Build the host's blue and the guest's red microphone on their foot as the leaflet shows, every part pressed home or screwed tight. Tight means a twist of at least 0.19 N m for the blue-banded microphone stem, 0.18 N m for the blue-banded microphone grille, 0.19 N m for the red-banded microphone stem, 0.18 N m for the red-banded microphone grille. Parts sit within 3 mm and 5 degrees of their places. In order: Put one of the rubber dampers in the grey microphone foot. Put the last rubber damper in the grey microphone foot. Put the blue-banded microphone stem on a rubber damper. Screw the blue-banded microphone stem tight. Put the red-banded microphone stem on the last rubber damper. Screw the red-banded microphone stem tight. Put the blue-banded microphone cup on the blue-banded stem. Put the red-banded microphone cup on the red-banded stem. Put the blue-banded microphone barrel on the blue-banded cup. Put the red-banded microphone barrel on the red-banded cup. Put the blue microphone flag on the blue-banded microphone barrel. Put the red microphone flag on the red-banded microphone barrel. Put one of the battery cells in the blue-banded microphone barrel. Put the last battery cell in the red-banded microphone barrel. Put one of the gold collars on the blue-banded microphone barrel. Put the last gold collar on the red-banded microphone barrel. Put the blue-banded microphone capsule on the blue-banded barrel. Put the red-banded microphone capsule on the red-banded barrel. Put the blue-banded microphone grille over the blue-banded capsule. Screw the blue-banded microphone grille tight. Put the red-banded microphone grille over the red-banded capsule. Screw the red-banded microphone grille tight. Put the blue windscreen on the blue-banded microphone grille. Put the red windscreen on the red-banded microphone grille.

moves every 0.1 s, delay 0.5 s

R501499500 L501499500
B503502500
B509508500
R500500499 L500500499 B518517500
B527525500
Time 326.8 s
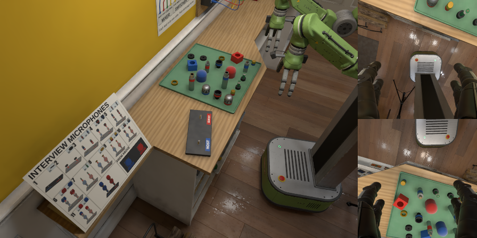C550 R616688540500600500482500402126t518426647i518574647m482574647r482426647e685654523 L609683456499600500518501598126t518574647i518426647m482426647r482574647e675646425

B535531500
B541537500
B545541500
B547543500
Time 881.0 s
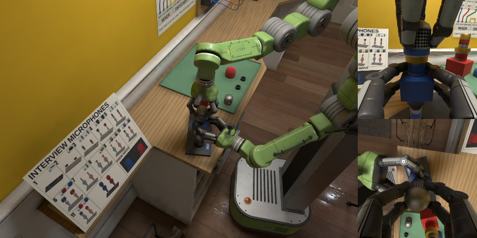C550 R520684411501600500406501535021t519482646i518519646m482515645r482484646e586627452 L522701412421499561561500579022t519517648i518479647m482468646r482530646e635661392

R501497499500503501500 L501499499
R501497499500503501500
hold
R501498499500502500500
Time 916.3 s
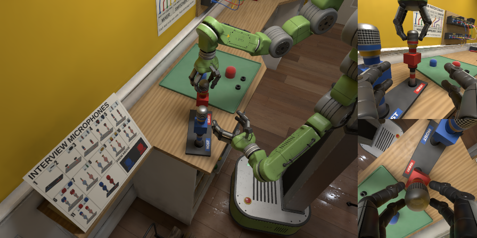C550 R524683448500600500419500441042t518471646i518529646m482529646r482470646e594644471 L547701415454499589589500546097t518556647i518443647m482444647r482556647e630661396

R502500500500450500500
R501499500500450500500
R501499500500449500500
R501499501500449500500
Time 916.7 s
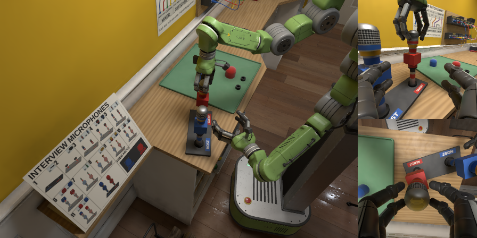C550 R525683448500600500483500401042t518471646i518529646m482529646r482470646e595641471 L547701415454499589589500546097t518556647i518443647m482444647r482556647e630661396

R501499500500449500500
R501499501500449500500
R502499500500449500500
R501499501500449501500
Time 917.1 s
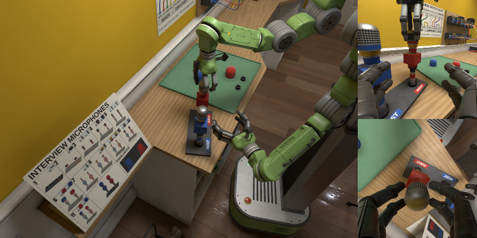C550 R525683448500600500555500417042t518471646i518529646m482529646r482470646e596638471 L547701415454499589589500546097t518556647i518443647m482444647r482556647e630661396

R501499500499449501500
R502500500500449500500
R501499500500449500500
R501499501500449500500
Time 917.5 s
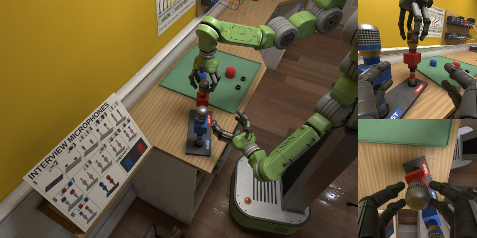C550 R525683449501600501598500479042t518471646i518529646m482529646r482470646e596635471 L547701415454499589589500546097t518556647i518443647m482444647r482556647e630661396

R501499501500449500500
R501499501500450500500
R501499500500450500500
R502500500500449500500e502488501 Le500501500
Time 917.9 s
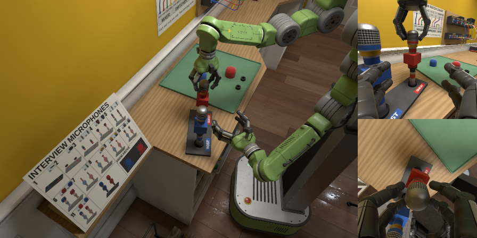C550 R525683449500600500585500552042t518471646i518529646m482529646r482470646e597631472 L547701415454499589589500546097t518556647i518443647m482444647r482556647e630661396

R502500500500449500500
R501499500499449500500
R501499501499451500500e500501501
R501499501500460500500
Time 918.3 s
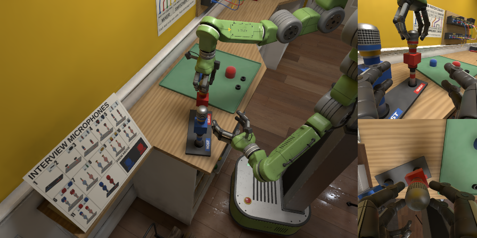C550 R524682449500600500526500597042t518471646i518529646m482529646r482470646e597628472 L547701415454499589589500546097t518556647i518443647m482444647r482556647e630661396

R501499500500471500500e499501500 Le498497499
R500498500500484501500
hold
hold
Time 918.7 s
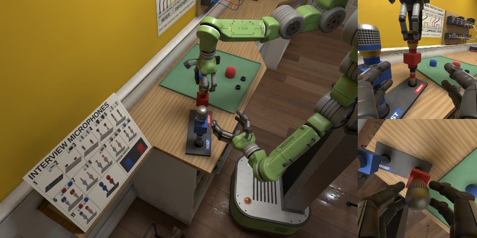C550 R524682448500600500452500588042t518471646i518529646m482529646r482470646e598625472 L547701415454499589589500546097t518556647i518443647m482444647r482556647e631661396

hold
Rt500502500i500497500m500497500r500503500
Rt500504500i500496500m500495500r500505500
Ri500496500
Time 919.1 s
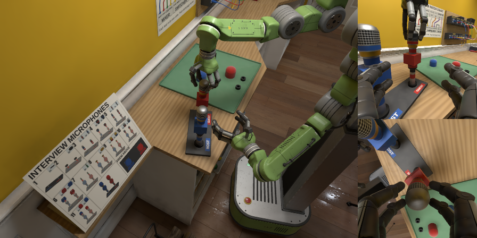C550 R524683448500600500424500565042t518471646i518529646m482529646r482470646e598625472 L547701415454499589589500546097t518556647i518443647m482444647r482556647e630660396

Rt500504500i500496500m500496500r500505500
Rt500504500i500496500m500496500r500505500
Rt500504500i500496500m500496500
Rt500504500i500496500m500496500r500505500
Rt500504500i500496500m500496500r500505500
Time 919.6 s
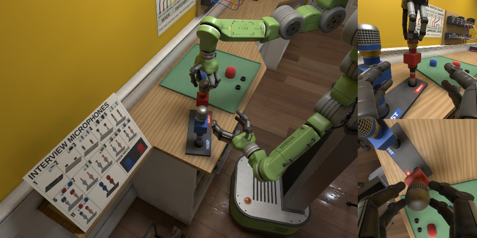C550 R524683448500600500424500565037t518473646i518526646m482526646r482474646e598625472 L547701415454499589589500546097t518556647i518443647m482444647r482556647e630661396

Rt500504500i500496500m500496500
Rt500499500i500500501m500499500r500501500
Rt500507498i500489496m500488496r500512496
Rt500514494i500478490m500477490r500523490
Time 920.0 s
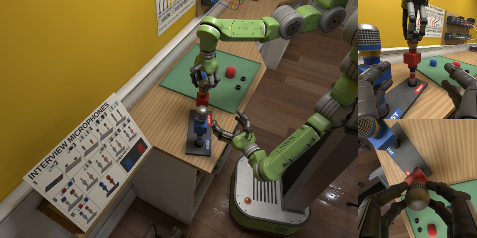C550 R524682448500600500424500565028t518478646i518522646m482522646r482479646e598625472 L547701415454499589589500546097t518556647i518443647m482444647r482556647e630661396

Rt500520491i500471486m500471486r500530485
Rt500518492i500473487m500473487r500528486
Rt500514495i500478491m500478491r500524490
Rt499510496i500482493m500483493r500519492
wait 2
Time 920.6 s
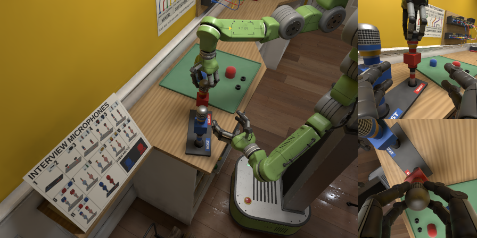C550 R524683448500600500424500565019t519482645i518518645m482518646r482482646e598625472 L547701415454499589589500546097t518556647i518443647m482444647r482556647e630661396

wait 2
R502499500500503500500
R502499500500509500500
R501500500500517500500
R501501500500525500500
R502501500500532500500
R501502500500538500500t499512495i500481492m500481492r500521491
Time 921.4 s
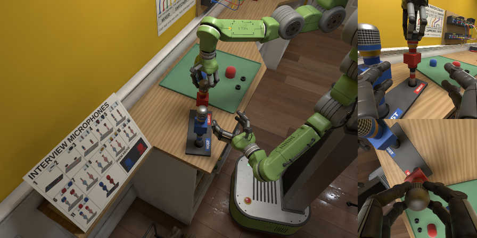C550 R524683448500600500425500566019t519483645i518517646m482518646r482482646e598625472 L547701415454499589589500546097t518556647i518443647m482444647r482556647e630660396

R501502500500542500500t499514494i500478490m500478490r500524489
R502502500500543500500t500516494i500475489m500475489r500526488
R501501500500542500500t500517493i500474488m500474488r500527487
R502501500500542500500
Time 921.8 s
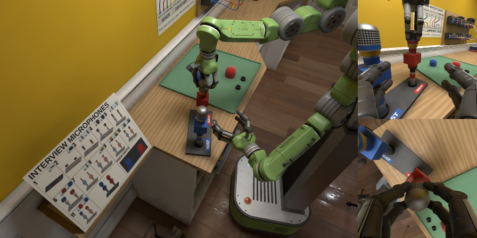C550 R524683448500600500453500588019t519483645i518518645m482518645r482482646e598627472 L548701415454499589589500546097t518556647i518443647m482444647r482556647e630660396

R502501501500542500500t499516493
R501501500500542500500
R501502500500543500500
R502501500500543500500
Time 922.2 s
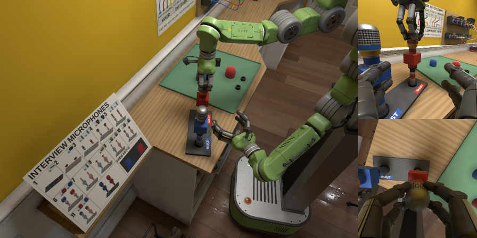C550 R524683449500600500514500599018t519484645i518517645m482517645r482483646e597630472 L547701415454499589589500546097t518556647i518443647m482444647r482556647e630661396

R502501500500542500500
R501501500500542500500
R501501500500543500500
R501501500500543500500
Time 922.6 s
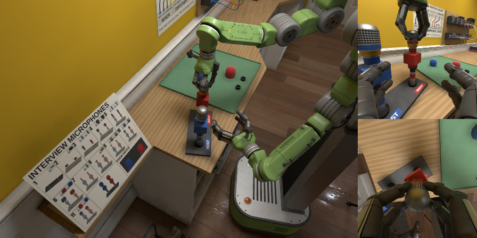C550 R524683449500600500570500572018t519484645i518517645m482517645r482483646e597633471 L547701415454499589589500546097t518556647i518443647m482444647r482556647e630661396

R502501500500542500500
R502501500500542500500
R501501500500542500500
R501501500499543500500
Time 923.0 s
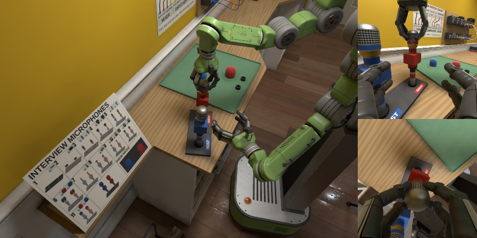C550 R525683449500600500599500516018t519484645i518517645m482517645r482483646e596637471 L547701415454499589589500546097t518556647i518443647m482444647r482556647e630661396

R502501500500543500500
R501501500500542500500
R501501500500542500500
R502501500500542500500
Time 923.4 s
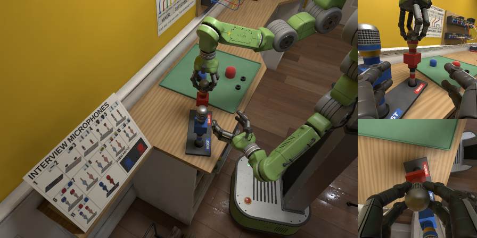C550 R525683448500600501589500455018t519484645i518517645m482517645r482483646e596639471 L547701415454499589589500546097t518556647i518443647m482444647r482556647e630661396

R501501500500542500500
R501501500499543500500i501474488m501475488r501527487
R502501501499543500500i501474488m501475488r501527487
R501501500500542500500i501474488m501475488r501527487
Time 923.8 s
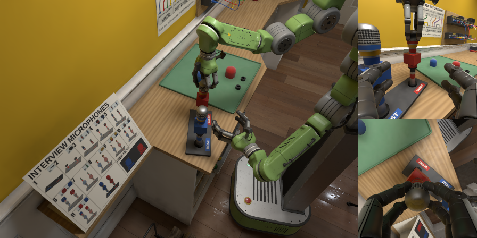C550 R525683448500600500545500411018t519484645i518517645m482517645r482483646e595642471 L547701415454499589589500546097t518556647i518443647m482444647r482556647e630661396

R501501500500542500500i501474488m501475488r501527487
R501500500500542500500i501474488m501475489r501527488
R501501500500543500500i502474488m502475489r502527487
R501501500500542500500i502474488m502475489r502527487
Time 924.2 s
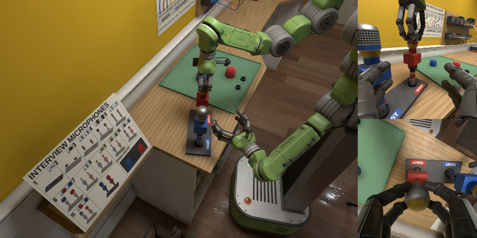C550 R525683448500600500483500402018t519484645i518517645m482517645r482483646e594645471 L547701415454499589589500546097t518556647i518443647m482444647r482556647e630661396

R502500500500542500500i502474488m502475489r502527487
R502500500500543500500i502474488m502475489r502527487
R501501500500540500500i502474488m502475489r502527487
R501501500500534500500i502474488m502475488r502527487
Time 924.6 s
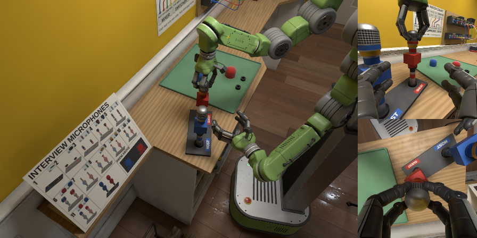C550 R524683448500600500428500431017t519484645i518517645m482517645r482483646e593647470 L547701415454499589589500546097t518556647i518443647m482444647r482556647e630661396

R502500500500526500500t498516493i502474488m502475489r502527487
R502500500500519500500i502474488m502475489r502527487
R501501500499512500500t498513495i502478491m502479491r502523490
Rt499511496i502481493m502482493r502520492
